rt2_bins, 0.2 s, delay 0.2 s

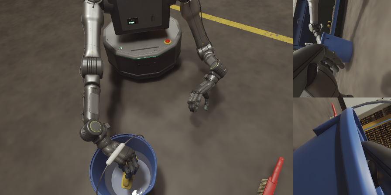R 946 -169 178, 49 2 -87, 28 94 18, 21, tips 18 36 148, 25 74 149, 5 74 149, -15 68 145, -32 72 130. L 660 248 139, 71 -11 -70, -11 96 -26, 70, tips 17 -12 148, 25 -99 149, 5 -99 149, -15 -100 145, -33 -102 130. Camera 1176 -54 999, -60 2 -80, 12 99 -7

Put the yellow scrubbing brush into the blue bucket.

0 128 128 128 128 128 128 242 128 128 128 128 128 128 128 128 128 128 128 128 128 128 128 128 128 128 128 128 128 98 128 128 128 128 128 128 128 128 128 128 128 128 128 128 128
